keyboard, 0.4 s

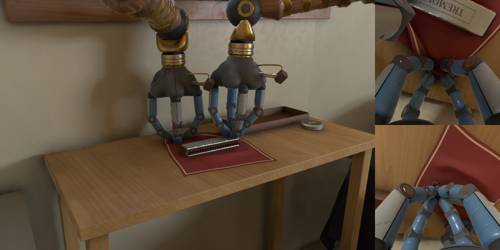R 112 255 794, -6 100 -3, -100 -6 -7, 12, tips 0 -15 178, 16 0 179, 0 17 179, -15 0 178. L -32 281 833, 2 100 1, 8 1 -100, 23, tips 0 20 179, 23 0 178, 0 -22 179, -22 -1 178. Base. Camera 1059, 0 29 96, 100 1 0

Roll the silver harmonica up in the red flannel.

R> thumb 0 0 1 middle 0 -2 -1 ring -1 0 1 L> d4 s3 l1 x15 thumb 0 -6 1 middle 0 6 0 ring 5 1 0
